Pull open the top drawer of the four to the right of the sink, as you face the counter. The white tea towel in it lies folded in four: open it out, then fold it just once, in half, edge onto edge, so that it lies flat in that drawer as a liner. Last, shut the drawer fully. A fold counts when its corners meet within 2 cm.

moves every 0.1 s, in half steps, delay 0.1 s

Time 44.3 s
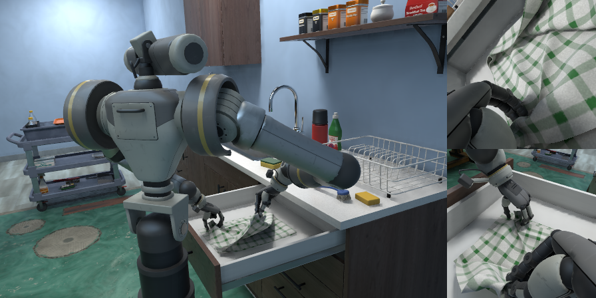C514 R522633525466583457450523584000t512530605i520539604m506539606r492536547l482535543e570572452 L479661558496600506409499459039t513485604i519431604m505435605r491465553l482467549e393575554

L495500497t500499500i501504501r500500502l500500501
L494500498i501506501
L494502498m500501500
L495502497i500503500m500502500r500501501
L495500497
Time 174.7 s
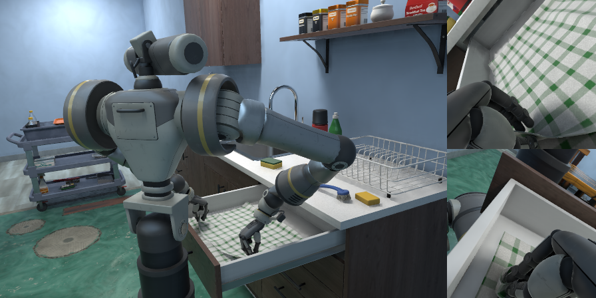C514 R513656495504598483403500477000t512530605i520539604m505538605r492536547l482535543e572563466 L465657570495600506415499447006t513471604i520453606m505452605r492466555l482467550e383568556

Lt500496500i500507499m500505500
Lt500496500i500507498m500505500
Lt500495500m500506500
Lt500493500m500506500
Lt500493498i498503499m500504498
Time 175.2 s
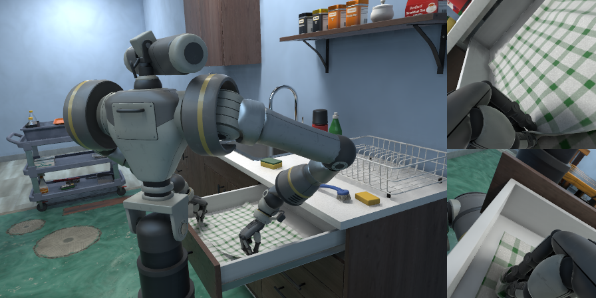C514 R513656495504598483403500477000t512530605i520539604m505538605r492536547l482535543e572563466 L465657570495600506415499447000t512470606i521459605m506457607r492466555l482467550e383568556

Lt502481494i496508497m499509495r500500498l500500498
Lt503473488i495513494m498513492
Lt503470487i495514494m497514492r500500497l501500498
Ll501500498
Lr500500498
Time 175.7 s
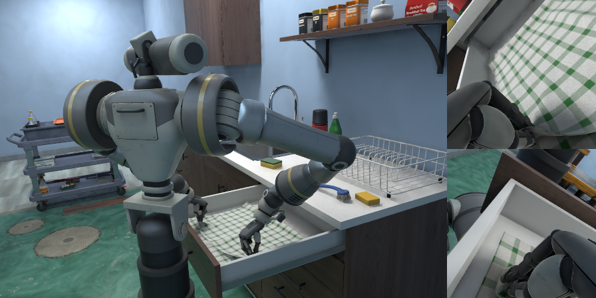C514 R513656495504598483403500477000t512530605i520539604m505538605r492536547l482535543e572563466 L465657570495600506415499447000t512468606i520461605m506458606r492466552l483467548e383568556

Lr500500498l500500498
Lm497515492r500500498l500500498
Lr500500498
Lr500500498l500499498
Lr500499498
hold
Ll500499499
Lr499499499
hold
Ll500499499
Lr500499499
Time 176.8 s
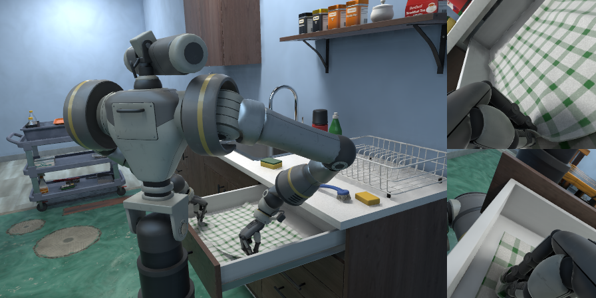C514 R513656495504598483403500477000t512530605i520539604m505538605r492536547l482535543e572563466 L465657570495600506415499447000t512468606i520461605m506458607r491464547l482465542e383568556

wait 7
R505490503501500498500t504531485i495488493m498488492 L508482506503500499500t504469485i494513494m497516490
R508478506502500497500t504533484i494487493m498487491 L514464512t504467483i494514493m497517489e505478513
R511470505502500497500 L518454517504500498500e506470516
R513468506502500497500m498487491 L521452515506500499500t505466482
R520462509504498498500 L527448521507500497500
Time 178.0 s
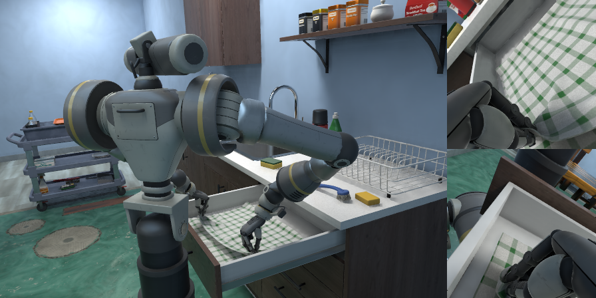C514 R515651496506599484403502477000t512531605i521539604m505538605r492536547l482535543e574559464 L469649573496600508415501447000t512468606i520462604m506459606r491464547l482465542e384563559

R525456513504498498500 L533444525507502497500
R535450517503500495500 L542440531508502496500
R538444519503500495500 L547438534507500493500
R540442520503500495500 L547438534507500493500e528468516
R542442519503500495500 L547438534509502494500
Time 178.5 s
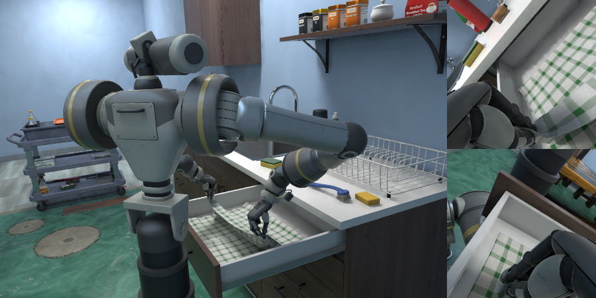C514 R524637501510599488403507476000t512531605i521539604m505538605r492536547l482535543e577551458 L480633580501599515415509448000t512467605i520462604m506459606r491464547l482465542e389555563

R542442519503500495500e510464482 L548438536508502496500
R542442519505498496500t504532483e507466486 L549440534506500495500
R544442521 L550438537506500495500
R547442520502500497500 L548438536508502496500
R547442520503502495500 L551438535508502496500
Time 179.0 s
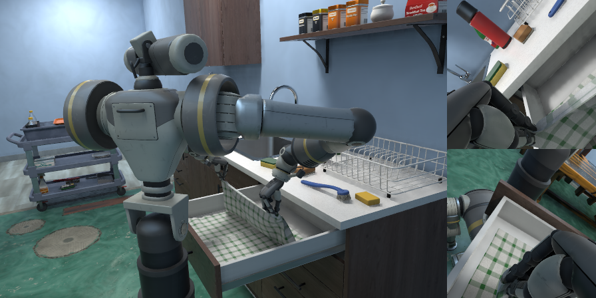C514 R536621507513599493404511476000t513531605i521539604m505538605r492536547l482535543e579542453 L494616590506598521415516450000t512467605i520461604m506459606r491464547l482465542e398547566

R549442521503502495500 L551440535506500495500e539466507
R551442521502502497500 L550440537506500495500
R551442521502502497500 L550442537507500497500
R551442521504502498500t504532484 L550442537507500497500
R550444520504502498500 L548442536507500497500t504468483
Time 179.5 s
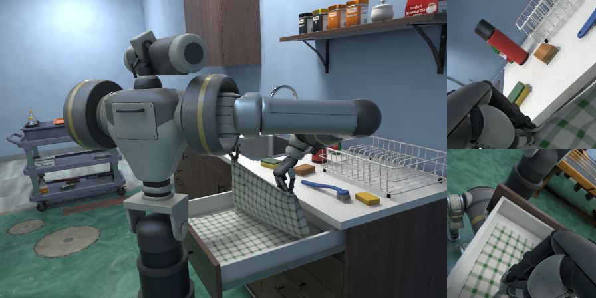C514 R549605513516599496404515478000t513531605i521539604m505538605r492536547l482535543e580537450 L509600598510596526415522452000t512466605i520461605m506459606r491464547l482465542e410538567

R543456515502502497500 L539452532507500497500
R532468510 L526466525
R519484504 L512482518503500499500e513484499
R507496500
hold
